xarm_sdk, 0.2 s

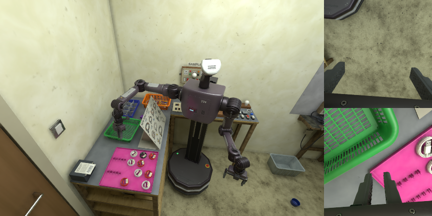R 455 -520 905, 23 12 -97, 19 97 16, 18. L 324 368 780, 0 0 -100, 0 100 0, 110. Base. Camera 1045 167 1818, -72 -37 -59, -46 89 0
right.set_servo_cartesian([455.0, -519.8, 905.3, 170.5, 11.6, 166.9])
right.set_gripper_position(141)
left.set_servo_cartesian([323.6, 368.2, 780.2, 180.0, -0.1, -180.0])
left.set_gripper_position(850)
base.move(0.0, 0.0, 0.0)

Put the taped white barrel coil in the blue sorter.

right.set_servo_cartesian([505.8, -484.5, 899.0, 172.9, 11.1, 181.9])
left.set_servo_cartesian([323.6, 368.4, 780.1, 180.1, -0.1, -180.0])
